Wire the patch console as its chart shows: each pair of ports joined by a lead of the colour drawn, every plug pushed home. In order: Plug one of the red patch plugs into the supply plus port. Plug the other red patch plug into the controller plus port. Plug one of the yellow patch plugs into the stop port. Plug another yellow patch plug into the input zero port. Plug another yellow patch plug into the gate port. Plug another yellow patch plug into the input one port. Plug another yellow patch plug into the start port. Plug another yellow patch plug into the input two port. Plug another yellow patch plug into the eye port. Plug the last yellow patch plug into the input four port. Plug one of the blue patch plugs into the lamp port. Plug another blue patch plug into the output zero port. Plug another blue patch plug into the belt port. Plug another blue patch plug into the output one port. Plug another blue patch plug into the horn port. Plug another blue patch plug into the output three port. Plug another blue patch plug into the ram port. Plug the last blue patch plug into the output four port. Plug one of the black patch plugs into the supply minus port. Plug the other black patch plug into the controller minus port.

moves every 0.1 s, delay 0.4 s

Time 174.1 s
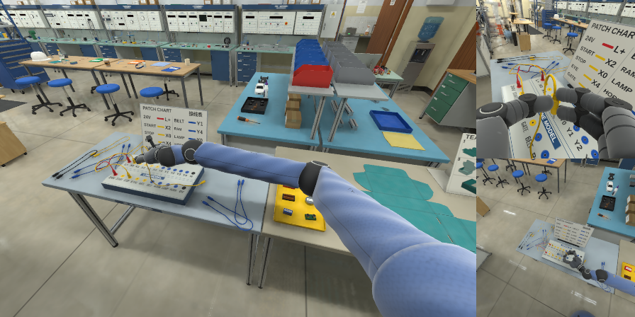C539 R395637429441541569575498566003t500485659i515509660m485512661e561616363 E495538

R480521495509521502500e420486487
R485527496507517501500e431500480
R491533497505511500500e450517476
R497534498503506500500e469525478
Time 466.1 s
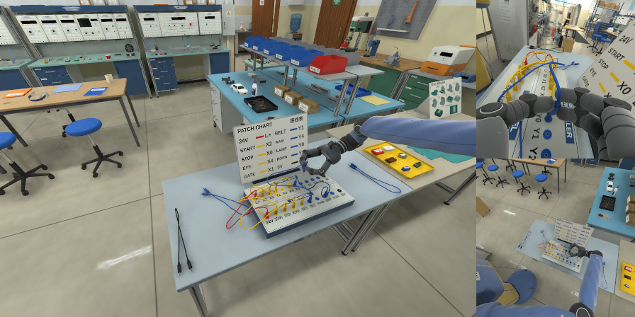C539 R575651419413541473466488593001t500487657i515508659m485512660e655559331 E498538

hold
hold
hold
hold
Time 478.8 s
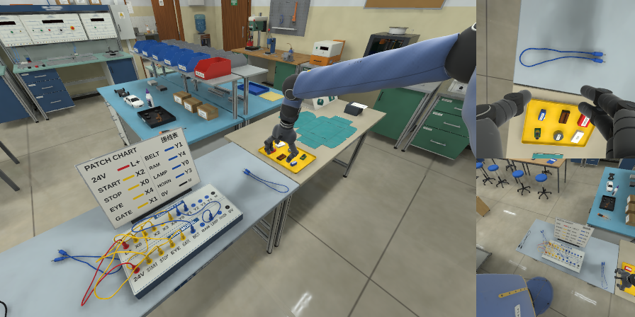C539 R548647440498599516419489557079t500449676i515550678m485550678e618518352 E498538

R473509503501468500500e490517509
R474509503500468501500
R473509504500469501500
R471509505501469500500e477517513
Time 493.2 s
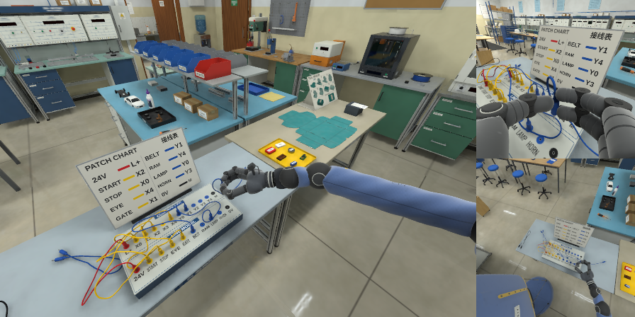C539 R483641383406528522523500597003t500486659i515509660m485513661e659610312 E498538

R493527493
R492516493e496509497
R493507494
R494502494
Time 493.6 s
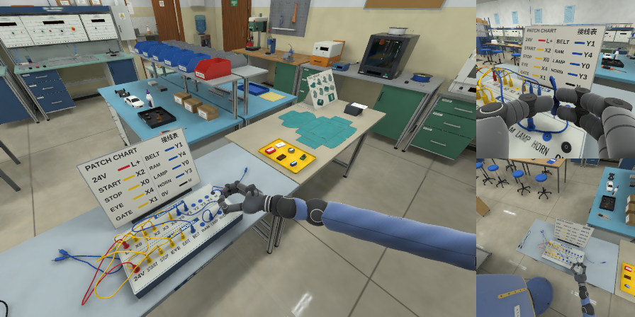C539 R482654380409518538539501592003t500486659i515509660m485513661e658624302 E498538

hold
hold
hold
hold
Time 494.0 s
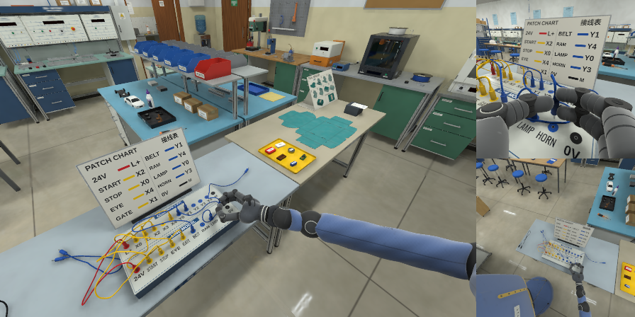C539 R479662377410517539540501592003t500486659i515509660m485513661e656629300 E498538

hold
R498499499
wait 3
R500503502500500499500
R501508505
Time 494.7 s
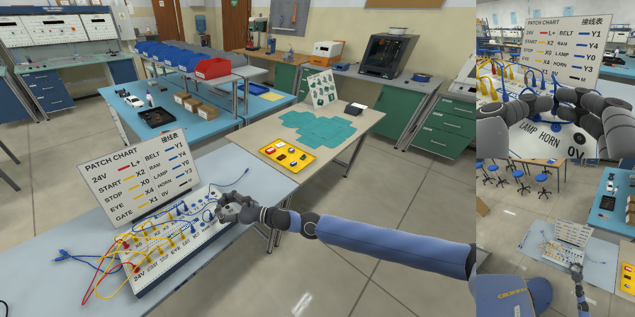C539 R479662376410517539540501592003t500486659i515509660m485513661e655630300 E498538

R501511505500499498500
R501511505
R499507505499500499500
R496503504
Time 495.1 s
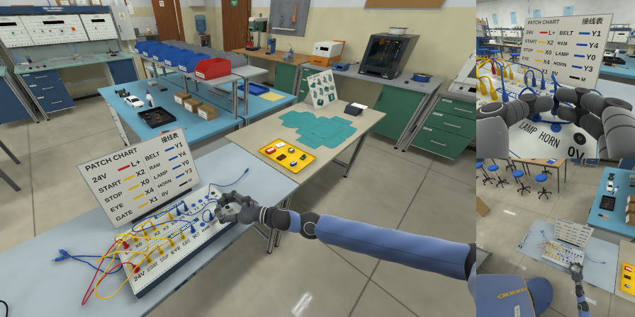C539 R479663377410518539540501592003t500486659i515509660m485513661e655630300 E498538

R493500505
R492499507
R492500508
R493500506
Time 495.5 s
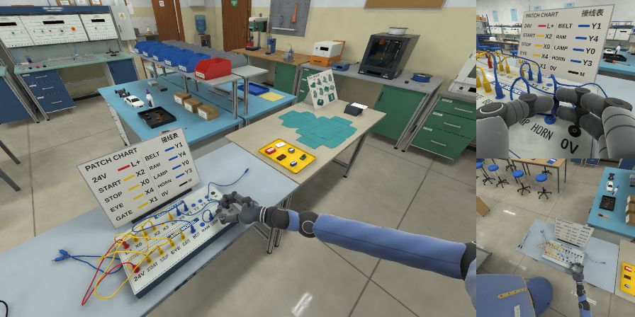C539 R479668379410520538539501592003t500486659i515509660m485513661e654631301 E498538

R497499501
R501498496
R503498490e507496496
R504497487
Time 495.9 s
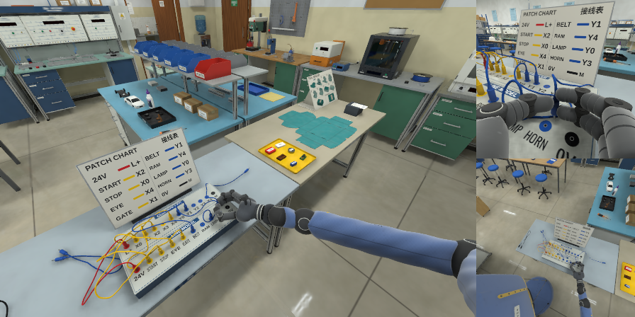C539 R476668383410520538539501592003t500486659i515509660m485513661e651632304 E498538

R504497488
R502497490501500500500
R501498494
hold
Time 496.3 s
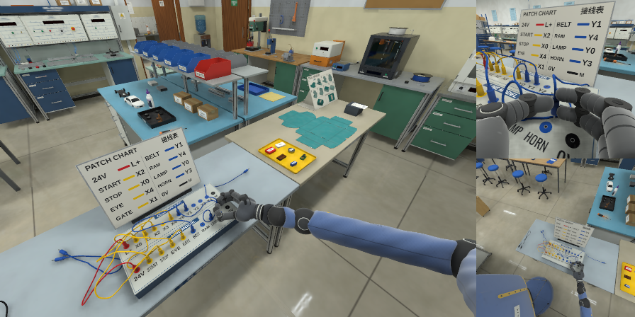C539 R476668381410520538539501592003t500486659i515509660m485513661e652632303 E498538

R499499499
hold
hold
hold
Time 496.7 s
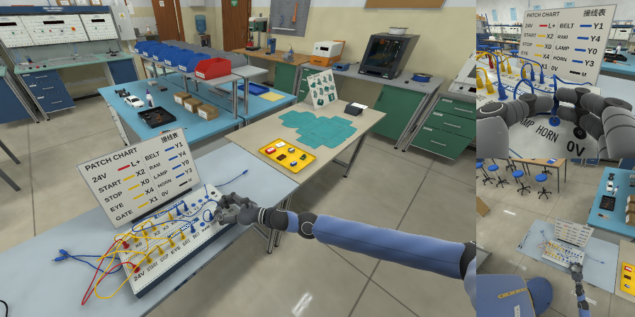C539 R478667378410520539540501592003t500486659i515509660m485513661e654631301 E498538

R500500499
R500500499501500501500
R500501499
hold
R500501500
R500502500
R499502499
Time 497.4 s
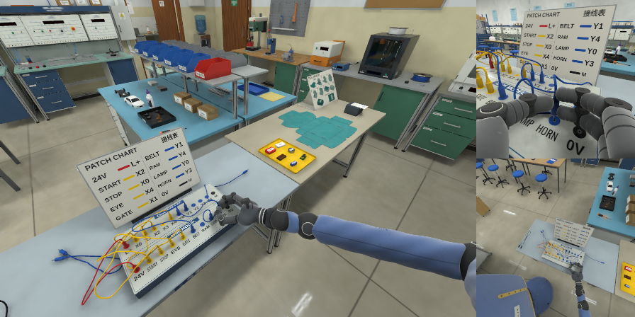C539 R478667378410519539540500592003t500486659i515509660m485513661e654631301 E498538

R499501499
R499501499
hold
hold
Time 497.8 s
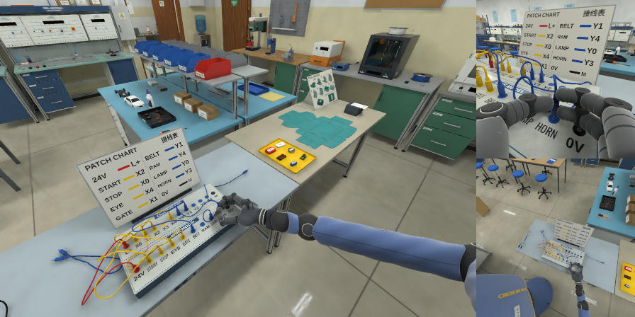C539 R478668378410519539540500592003t500486659i515509660m485513661e654632300 E498538

hold
R499501499
R499503499
R499505499
R499506499
R499507499
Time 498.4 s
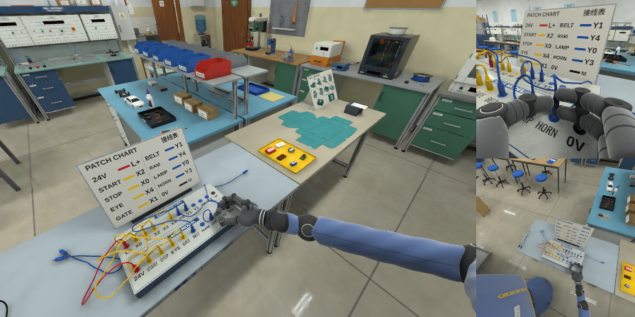C539 R478669378410519539540500592003t500486659i515509660m485513661e654632300 E498538

R499508499
R499508499
R499508499
R499510499
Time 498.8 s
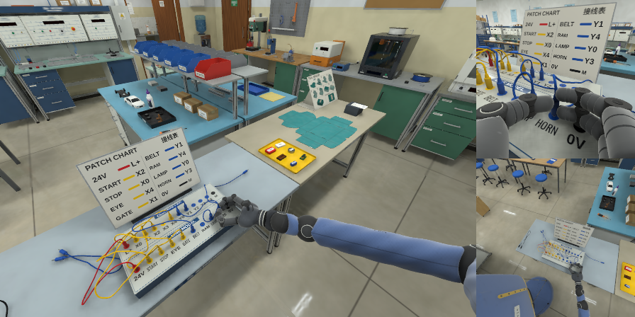C538 R478670378410518539540500592003t500486659i515509660m485513661e654633300 E498538

R499499500500500500500
R500499500
R500499499500500500500
hold
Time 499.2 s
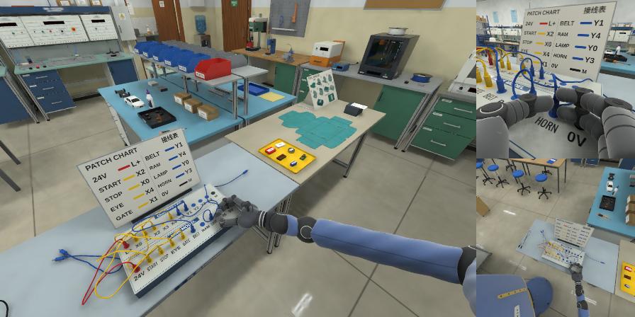C538 R478672378410518539540500592003t500486659i515509660m485513661e653634300 E498538

R499499499
hold
Ri500489494
R500499499500500499500t500512492i500492495m500488493
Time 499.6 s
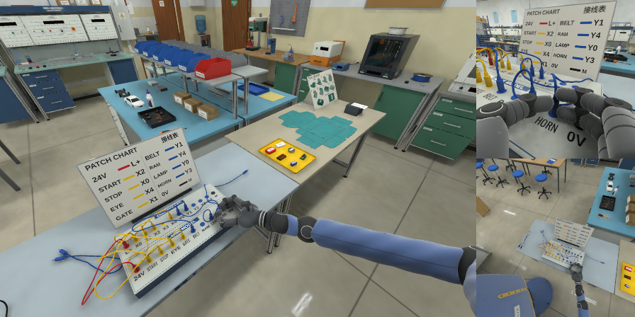C539 R479671378410518539539501592003t500486659i515509660m485513661e653633299 E498538

Rt500503497i500501498m500497496
Rt500494500i500510500m500506498
Rt500491501i500512501m500508499
Rt500491501i500511501m500509500
Rt500496500i500505501m500505501
Rt500499499
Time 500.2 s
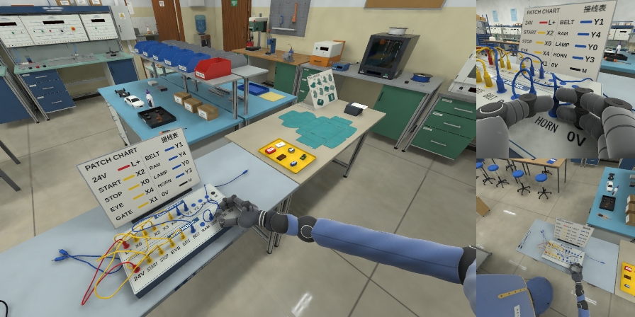C539 R479671378410519539540500592003t500485659i515509660m485513661e653633299 E498538

hold
R501498499
R503497498
R507495495
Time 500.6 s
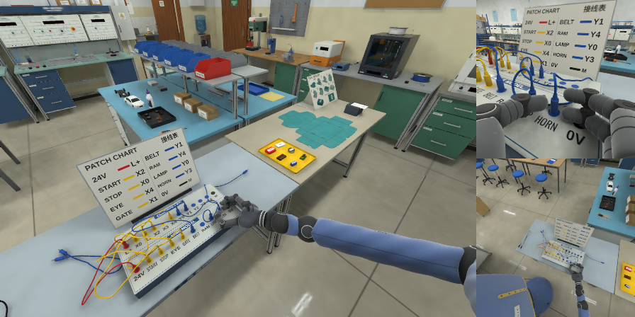C539 R479671378410519539540500592022t500477659i515521660m485521660e654633299 E498538

R512492493
R516485492500500499500
R518478491499500498500
R520467491498500497500e524468494
R522456491498500495500e526460496
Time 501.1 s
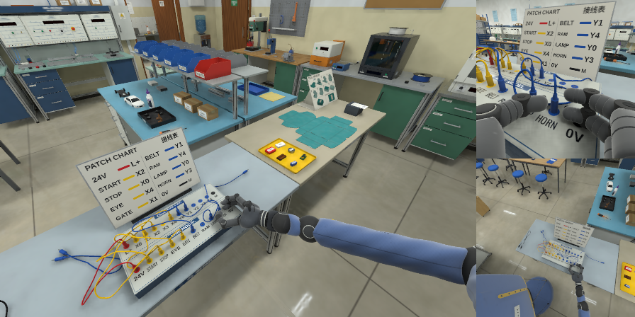C539 R480671377410519539539500592022t500477659i515521660m485521660e655632298 E498538

R523448490497500493500e527454497
R522443489497499492500e525451498
R520444491497499492500e521452499
R517450493497499493500e517457500
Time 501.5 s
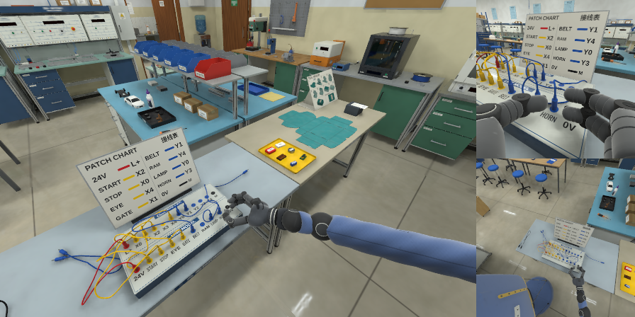C539 R489661373411522539540501592022t500477659i515521660m485521660e663623295 E498538

R512462494498499495500
R507475495498499497500
R503487496499500498500
R500495498
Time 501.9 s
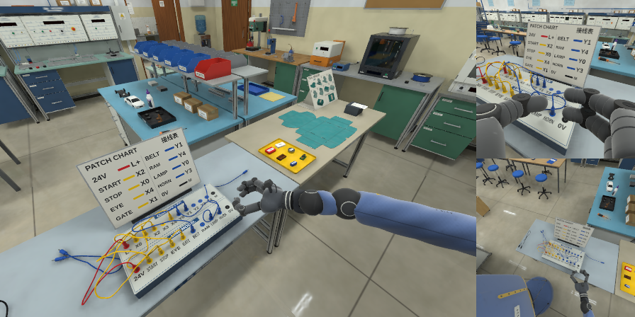C539 R499639369414533538540500591022t500477659i515521660m485521660e673603294 E498538

hold
hold
hold
hold
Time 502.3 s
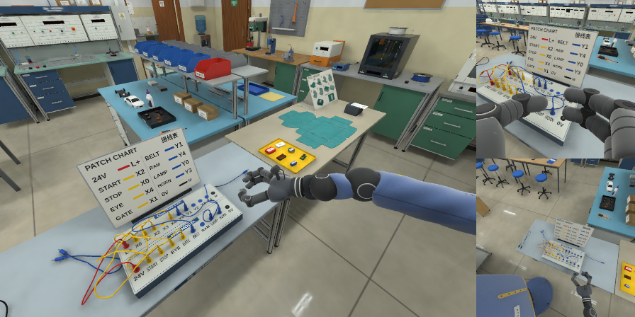C539 R503627367416539537540500592022t500477659i515521660m485521660e677594294 E498538

R498498499
hold
R498499498
hold
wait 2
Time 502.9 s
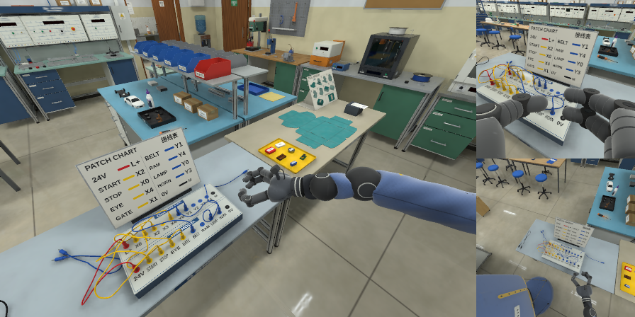C539 R503627367416539537540500592022t500477659i515521660m485521660e677593294 E498538

E512500
E539500
E572500
E598500
E607500
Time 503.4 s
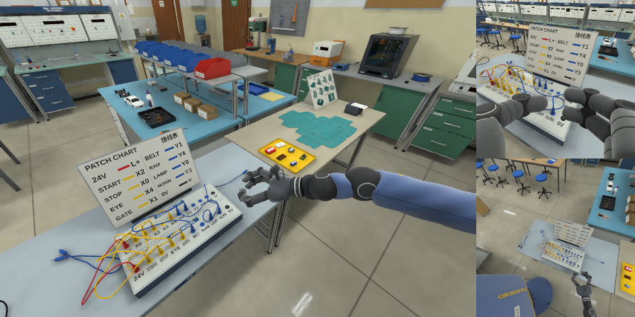C539 R503627367416539537540500592022t500477659i515521660m485521660e676594295 E498538

E596500
E566500
hold
hold
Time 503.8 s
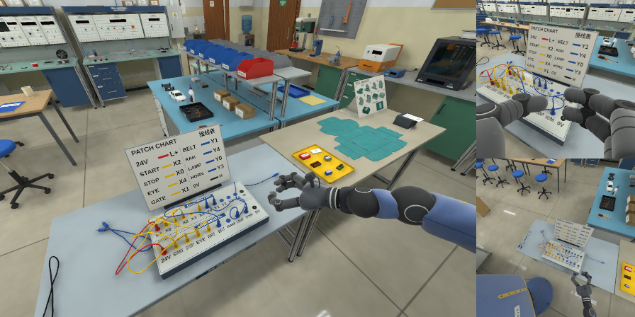C538 R538627362427539557562500579022t500477659i515521660m485521660e688594249 E512538

hold
hold
hold
hold
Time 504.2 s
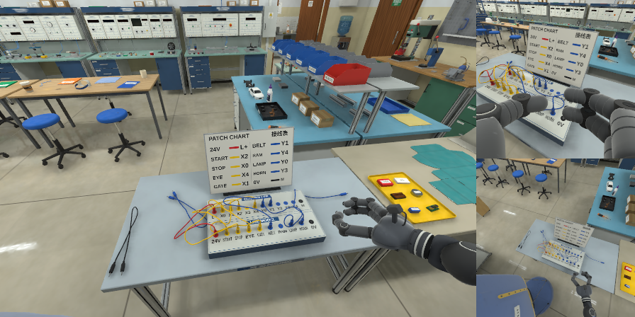C538 R579627343449539577583500555022t500477659i515521660m485521660e685594187 E531538

R502499504500496500500
R506499510500492500500
R512499518500486500500
R517500524499480500500
R522502531499475499500e504494544
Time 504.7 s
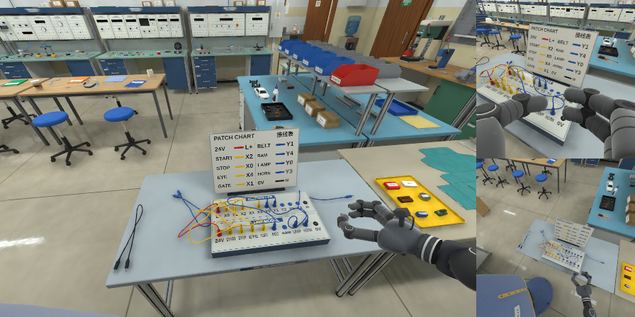C538 R582627340451539578585500553022t500477659i515521660m485521660e684594182 E533538

R525504535498472497500e503491562
R524506535497472495500e501485573
R521508533496474493500e498476579
R519510530497476490500e493473581
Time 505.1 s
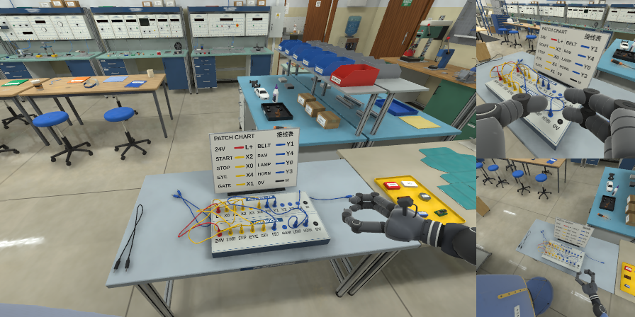C538 R587627347436539567572500569022t500477659i515521660m485521660e685593190 E533538

R517511528497478488500
R516512527497479487500
R516512526499480487500
R515512525500481487500
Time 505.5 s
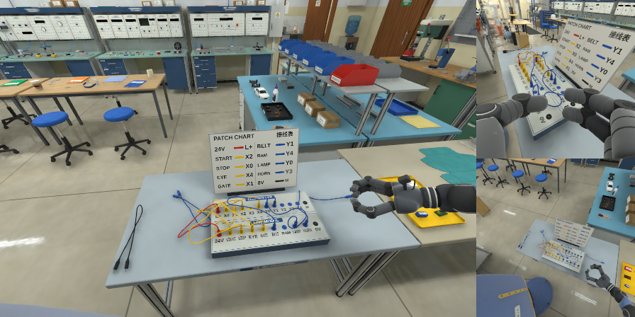C538 R596631359419543539543500590022t500477659i515521660m485521660e685587219 E533538

R515513525500482485500
R516515528501483481500e457449575
R518517531503485477500e456451567
R518516531506490473500e465450545
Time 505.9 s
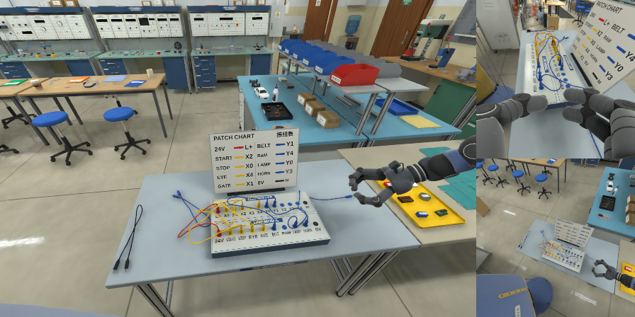C538 R604636371418556511512498599022t500477659i515521660m485521660e678572252 E533538

R518516528507495471500e474456528
R518516526509499469500
R518517527510501468500
R517518527510502468500e485494516
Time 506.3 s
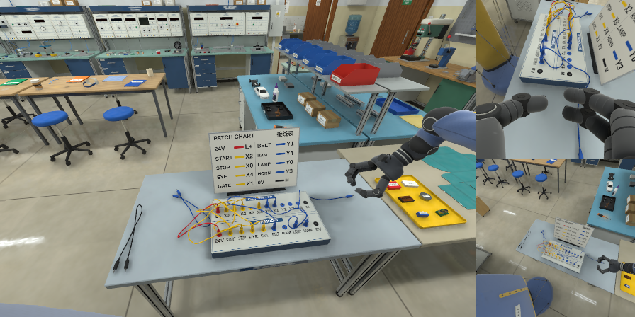C539 R614645383435575492483496598022t500477659i515521660m485521660e663551281 E533538

R515522526510503470500
R512527521508503474500
R509533516507502479500
R505536510505501486500
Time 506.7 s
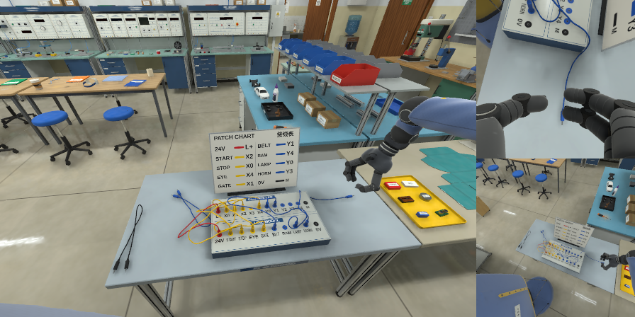C538 R623653396471596500477494597022t500477659i515521660m485521660e654538290 E533538

R503534504503501492500
R502525500e495517507
R499516499e496510505
Re498505502
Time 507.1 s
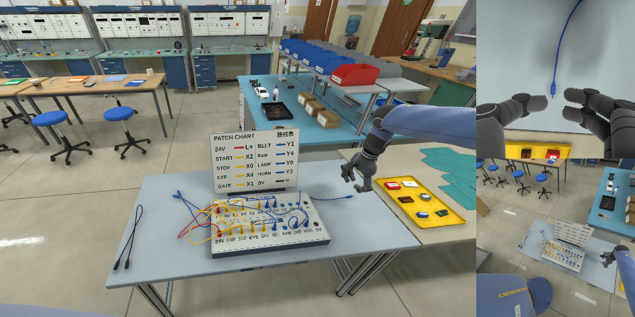C539 R630665406508599511478491597022t500477659i515521660m485521660e647540298 E533538

hold
hold
R499499500
R499501500
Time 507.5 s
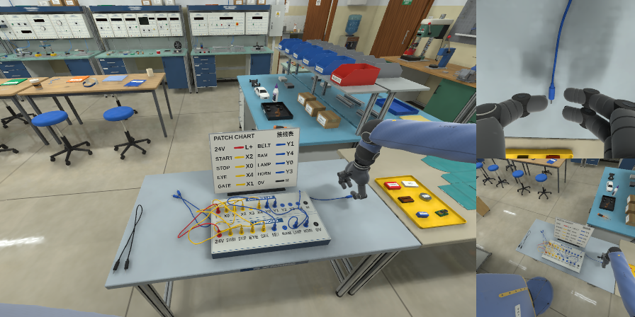C539 R632677407514598513478491597022t500477659i515521660m485521660e645546301 E533538

R499503499501500499500
R500507499
R501513499501500499500
R501517499501501499500
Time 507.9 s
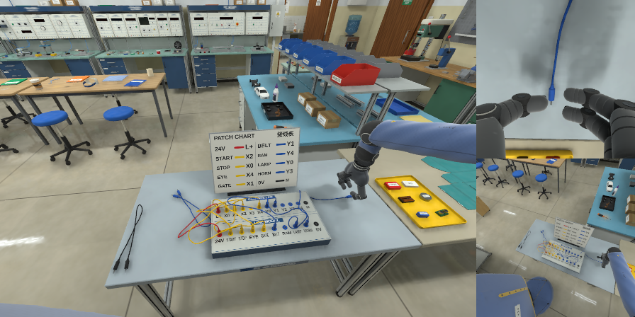C539 R632677407514598513478490597022t500477659i515521660m485521660e645545301 E533538

R501517499
R501514499
R500508499
R499504499
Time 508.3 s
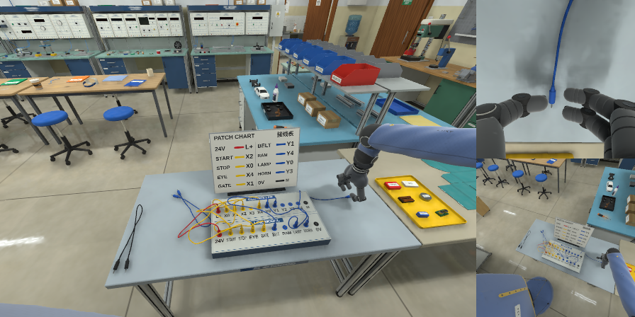C539 R632681407515598514478489597022t500477659i515521660m485521660e645548301 E533538

hold
hold
Rt500505501i500494500m500495500
hold
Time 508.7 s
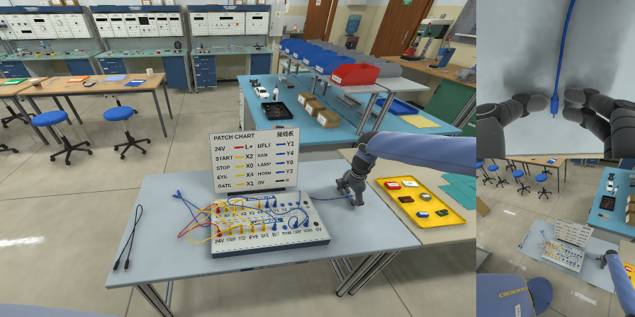C539 R633687407516598514479489597022t500477659i515521660m485521660e645553301 E533538

Rt500505500m500495500
Rt500503500i500495500m500495500
Rt500503500i500495500m500495500
R499500499500500499500t500503500i500495500m500495500
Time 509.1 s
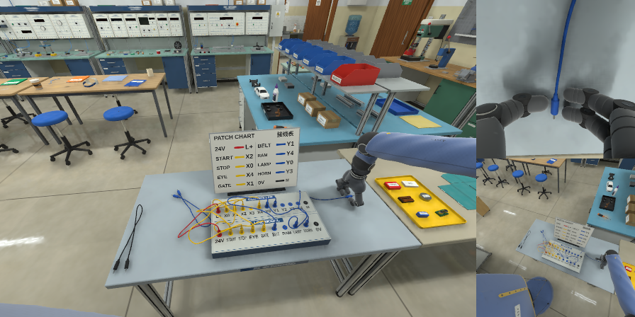C539 R633688407516598514479489597017t500480659i515519660m485519660e645553301 E533538

Rt500504500i500495500m500495500
Rt500499500i500499501m500500499
Rt500503498i500497499m500496498
hold
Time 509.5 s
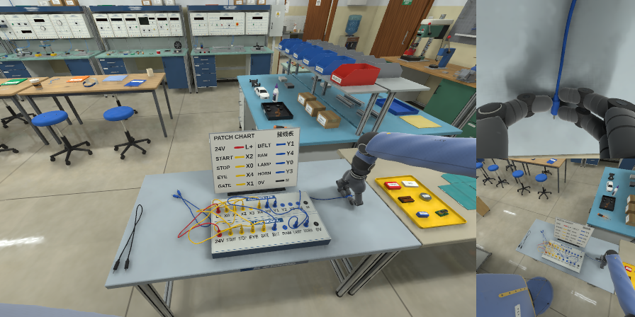C539 R633688407516598515479489597006t500484659i515513660m485513660e645553301 E533538

Rt500504498
Rt500504498m500496498
Ri500497499m500495498
Rt500505498i500496499
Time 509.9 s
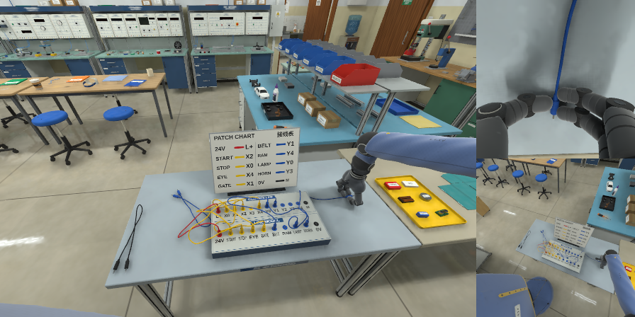C539 R633688407516598515479489597005t500484659i515511660m485512660e645553301 E533538

hold
hold
Rt500506497i500495498m500494497
hold
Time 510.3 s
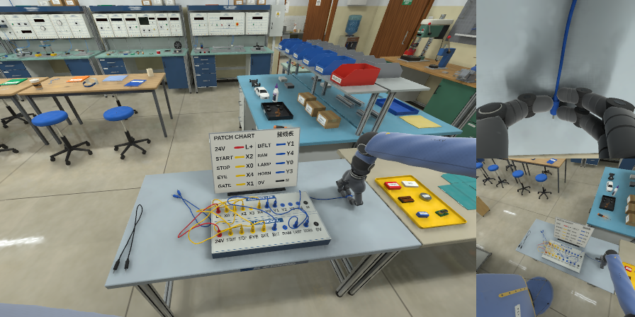C539 R633688407516598515479489597005t500485658i515511660m485512661e645553301 E533538

Rt500507496m500493496
hold
Rt500508496i500494497m500492496
hold
Rt500509495i500493497m500491496
hold
Rt500510494i500492496m500490495
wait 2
R499498499t500511493i500491495m500489494
R499494499
R498485500t500512493m500488494
R497475500500500501500t500510494i500493496m500490495e500486499
R492464498499500503500
R485455496498500505500t500511493i500492496m500489494
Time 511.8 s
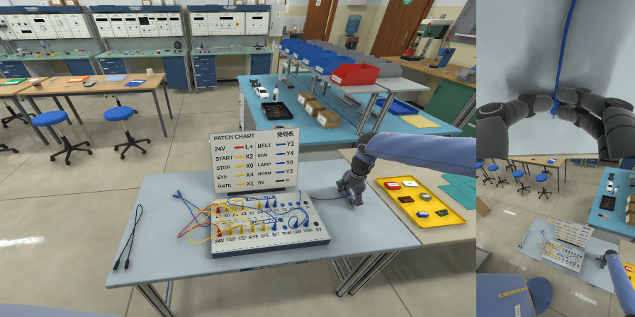C539 R633687407517598514479489597004t500485659i515510659m485512661e645553301 E533538

R477451494498499508500
R470450493497499511500t500513492i500491495m500488493e504479493
R467450492496500512500t500514492i500490495m500487493e502478494
R464449491496499513500t500515491i500489494m500486492e502483495
